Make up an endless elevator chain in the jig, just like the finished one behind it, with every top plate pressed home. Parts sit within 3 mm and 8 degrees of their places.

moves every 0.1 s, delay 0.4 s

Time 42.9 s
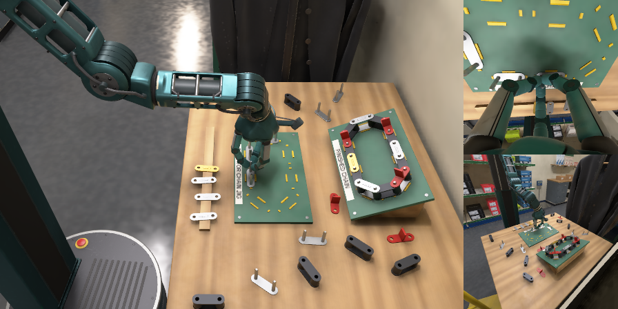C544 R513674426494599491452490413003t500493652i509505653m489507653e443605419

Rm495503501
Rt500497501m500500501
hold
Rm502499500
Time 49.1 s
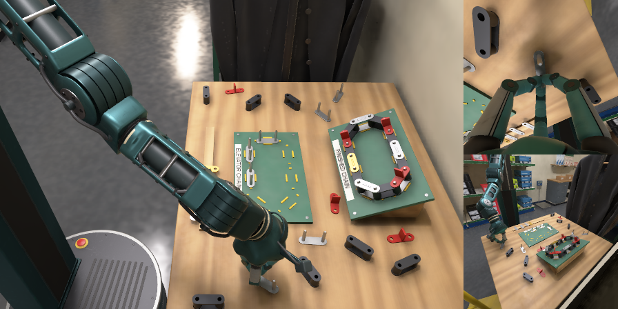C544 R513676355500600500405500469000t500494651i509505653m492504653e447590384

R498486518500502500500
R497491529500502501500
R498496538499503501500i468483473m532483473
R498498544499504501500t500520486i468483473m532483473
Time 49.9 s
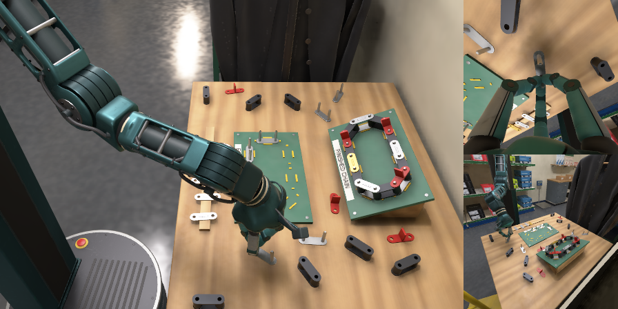C544 R512669369499600499404499473000t500494651i509505653m492504653e439603395

R501500538500503501500t500520487i468483474m532484474
R501501533499503500500i468483473m532484473
R500503527i468483473m532484473
R499504520500501500500i468483473m532484473
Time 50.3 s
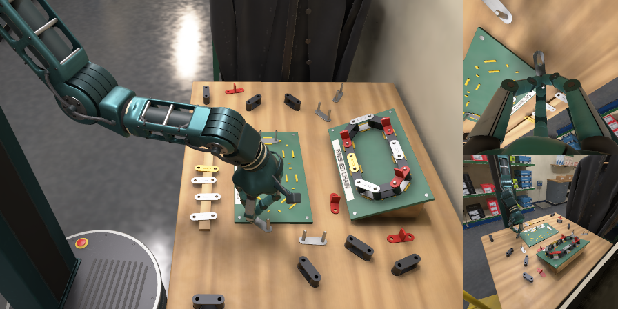C544 R512669386497600498402497479000t500494651i509505653m492504652e435609406

R499505513i468483473m532484473
R500506507i468484473m532484473
R500506504i468484473m532484473
R500505501i467484473m532484473
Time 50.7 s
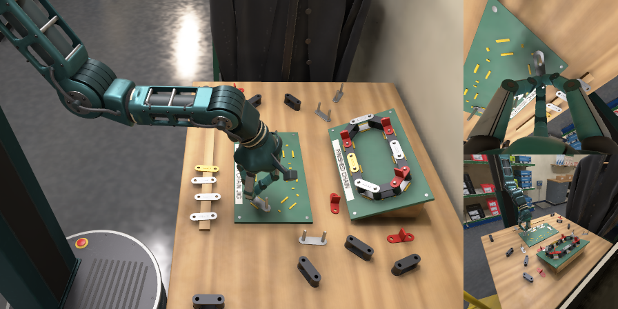C544 R513670402496600497401496483000t500494651i509505653m492504652e433611413

Ri467484473m532485473
Ri467484473m532485473
Rt500519487i467484473m532485473
Ri467484473m532485473
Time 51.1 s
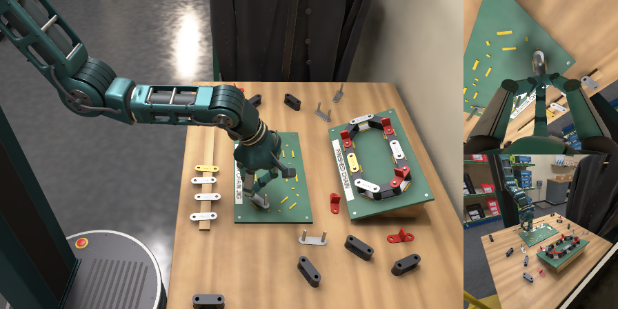C544 R513672405496600497401496484000t500494651i509505653m492504652e433611415

Ri467484473m533485473
Ri467484473m533485473
Ri467484472m533485473
Ri467484472m533485473
R500500501500501501500i467484472m533485473
R500500501500501502500i467484472m533486473
R501501502499501503500i467484472m533486473
R501501501499501503500i467484472m533486473
R501501501499501502500i467484472m533486473
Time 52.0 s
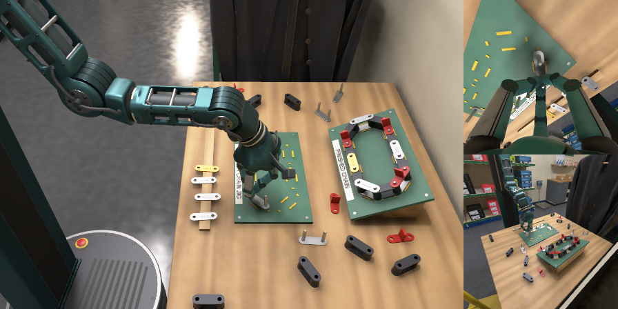C544 R513673405496600498401496484000t500494651i509505653m492504652e432611415

R500501502500501502500t500519488i467484472m533486473
R500501502i466484472m533486473
Ri466484472m533486473
Ri466484472m533486473
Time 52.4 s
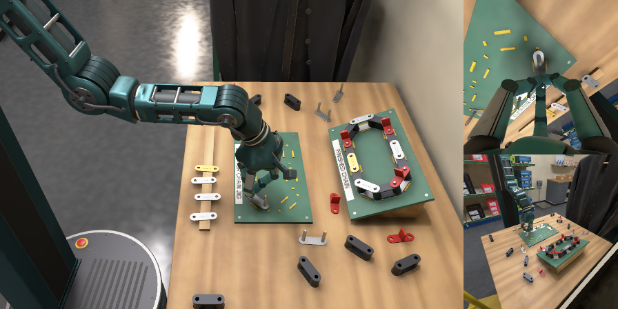C544 R513673405492600497401492485000t500494651i509505653m492504652e435610415

Ri466484472m533486473
Ri466484472m533486473
Ri466484472m533486473
Ri466484472m533486473
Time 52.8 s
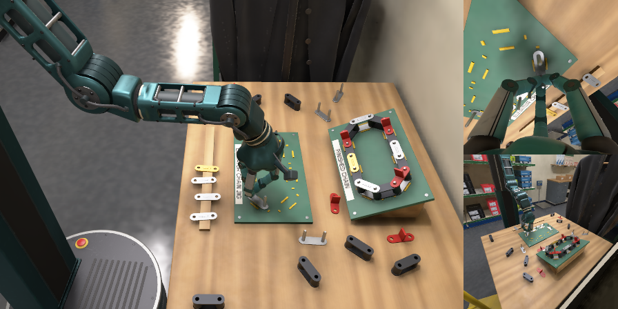C544 R513674406491600497401490486000t500494651i509505653m492504652e436609415

Ri466484472m533486473
Rt500518488i466484472m533486473
Ri466485472m533486473
R500500499i466485472m533486473
R500500499499500500500i466485472m533486473
R500501499499500499500i466485472m533486473
Ri466485472m533486473
Ri466485472m533486473
Rt500518489i466485472m533486473
Ri466485472m533486473
Ri466485472m534486473
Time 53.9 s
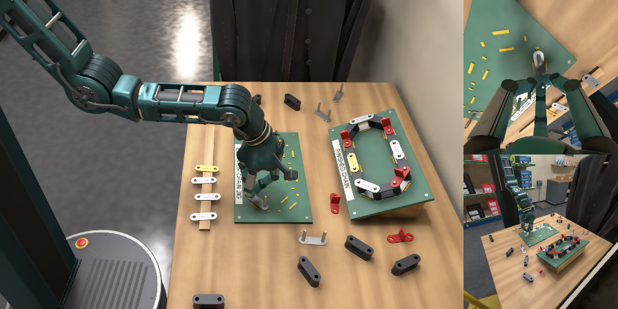C544 R513674405491600496401491486000t500494651i509505653m492504652e436610415

Ri466485472m534486473
Ri466485472m533487473
R500500500i466485471m533487473
Ri466485471m534487473
